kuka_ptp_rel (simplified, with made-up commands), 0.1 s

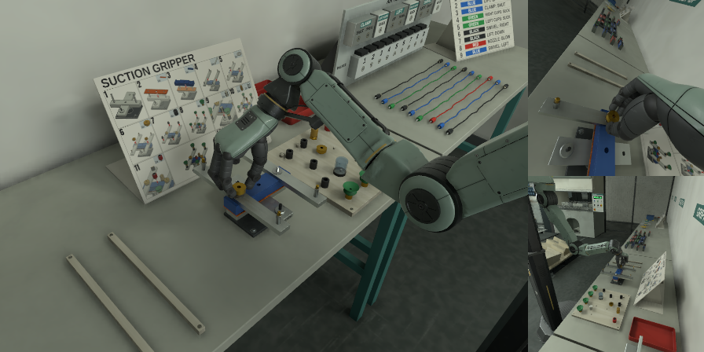R joints 72 27 83 39 -98 -67, 385 -488 109, 4 2 -100, 99 10 4, 24, tips 19 34 149, 31 77 150, 8 76 150, -13 48 79. Torso joints 749. Base. Camera 611 142 669, -32 -71 -62, -93 36 6

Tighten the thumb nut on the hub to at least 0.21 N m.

PTP_REL {A1 -0.80, A2 -2.83, A3 4.31, A4 -3.54, A5 3.89, A6 8.08}
GRIP(5.9)
SET_thumb({thumb_x 0.3, thumb_y 2.4, thumb_z -0.6})
SET_index({index_x -0.3, index_y -1.2, index_z -0.5})
SET_middle({middle_x 0.3, middle_y -1.6, middle_z -0.5})
SET_ring({ring_x 0.0, ring_y 0.0, ring_z -1.5})
